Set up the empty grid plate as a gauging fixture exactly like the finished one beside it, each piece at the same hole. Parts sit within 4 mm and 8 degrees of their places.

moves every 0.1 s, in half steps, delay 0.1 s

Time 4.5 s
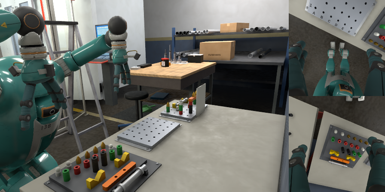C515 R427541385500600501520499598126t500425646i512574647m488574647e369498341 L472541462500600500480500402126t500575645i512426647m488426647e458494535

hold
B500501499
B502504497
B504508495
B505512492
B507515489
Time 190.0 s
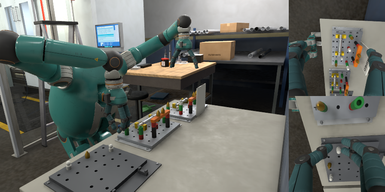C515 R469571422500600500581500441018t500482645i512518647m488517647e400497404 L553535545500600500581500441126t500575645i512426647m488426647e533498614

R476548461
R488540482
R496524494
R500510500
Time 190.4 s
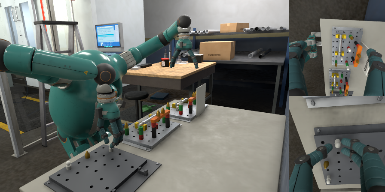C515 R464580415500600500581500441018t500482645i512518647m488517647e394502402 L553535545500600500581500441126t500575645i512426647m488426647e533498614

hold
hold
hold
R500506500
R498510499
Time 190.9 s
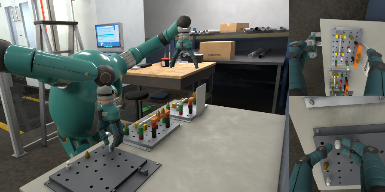C515 R464581415500600500581500441018t500482645i512518647m488517647e394502402 L553535545500600500581500441126t500575645i512426647m488426647e533498614

R498512499
R499510497
R500510500
R500508500
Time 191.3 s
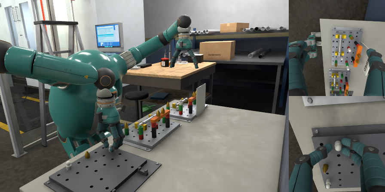C515 R464583415500600500581500441018t500482645i512518647m488517647e394503402 L553535545500600500581500441126t500575645i512426647m488426647e533498614

R500506500
hold
R500500500
Rt500504500i500495500m500496500
Ri500494500m500495500
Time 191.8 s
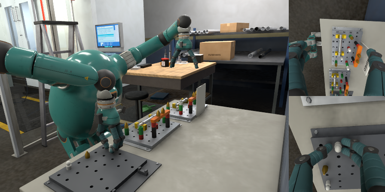C515 R464584415500600500581500441018t500482645i512517647m488517647e395503402 L553535545500600500581500441126t500575645i512426647m488426647e533498614

Rt500505500i500494500m500495500
Rt500504500i500494500m500495500
Rt500505500i500494500m500495500
Rt500501499i500498499m500499499
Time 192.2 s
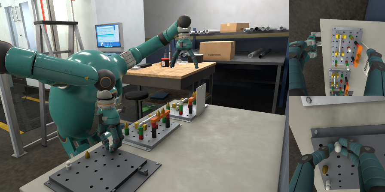C515 R464584415500600500581500441008t500486646i512511647m488512647e395503402 L553535545500600500581500441126t500575645i512426647m488426647e533498614

Rt500504498i500497498m500497498
Rt500507496i500495497m500494497
Rt500509496i500494497m500493497
Rt500508497
hold
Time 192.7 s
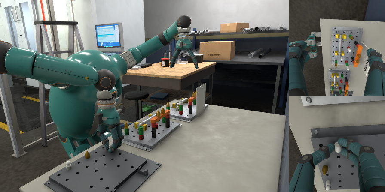C515 R464584415500600500581500441006t500488645i512510646m488511646e395503402 L553535545500600500581500441126t500575645i512426647m488426647e533498614

hold
R500484500e498490504
R502464501e495484507
R508446506
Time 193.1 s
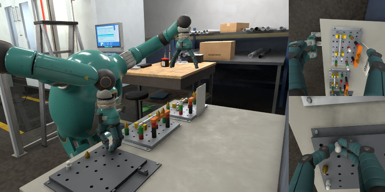C515 R464583415500600500581500441006t500488645i512510646m488511646e394502402 L553535545500600500581500441126t500575645i512426647m488426647e533498614

R518436514
R533436523
R545446533
R552458540
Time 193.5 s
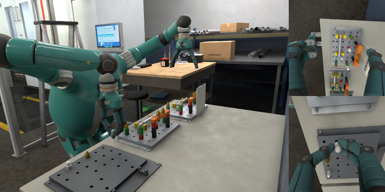C515 R468570418500600500581500441005t500488645i512510646m488511646e396498403 L553535545500600500581500441126t500575645i512426647m488426647e533499614

R557468545e564472513
R559478545e567474516
R559490545e569482517
R556508542501498498500e565492516
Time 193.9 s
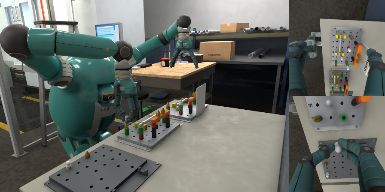C515 R480562427500600500581500441005t500488645i512510646m488511646e410493406 L553535545500600500581500441126t500575645i512426647m488426647e533498614

R547520536
R527524523
R509520508
R500512500
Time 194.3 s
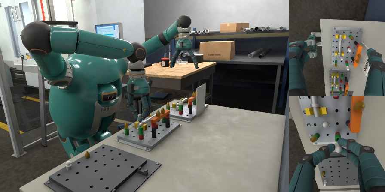C515 R490566435500600500581500442005t500488645i512510646m488511646e422492409 L553536545500600500581500441126t500575645i512426647m488426647e533498614

hold
hold
hold
R500504500
R501508498
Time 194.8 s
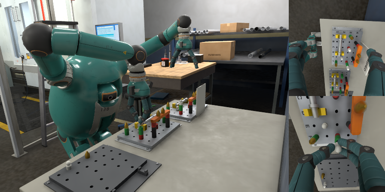C515 R490567435500600500581500442005t500488645i512510646m488511646e422493408 L553535545500600500581500441126t500575645i512426647m488426647e532498614

R501512498
R500512500
R500510500
R500510500
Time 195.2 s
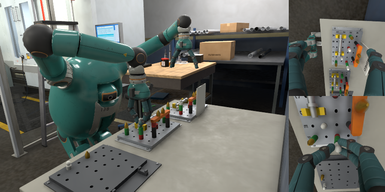C515 R490569435500600500581500442005t500488645i512510646m488511646e423494408 L553535545500600500581500441126t500575645i512426647m488426647e532498614

R500510500
R500508500
R500506500
hold
